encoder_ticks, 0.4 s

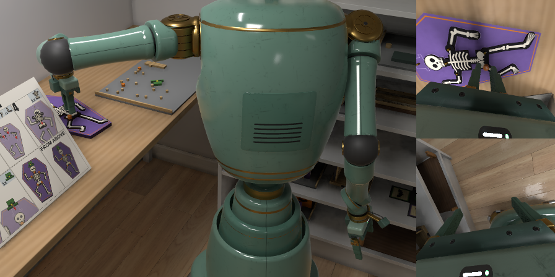R joints -41 -6 14 83 152 33 118, -29 -339 468, 0 -29 -96, -84 52 -16, 110. L joints 97 116 -106 105 111 -85 -39, 239 613 838, 0 0 -100, -80 -60 0, 21. Torso joints 262. Base. Camera -1148 197 1648, 83 -2 -56, -3 -100 0
1579,1979,2210,2990,3780,2422,3392,110,3156,3366,845,3244,3310,1084,1605,21,262,0,0,2048

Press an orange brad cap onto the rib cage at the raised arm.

1577,1980,2209,2994,3781,2424,3391,110,3143,3262,883,3267,3318,1055,1828,21,261,0,0,2048
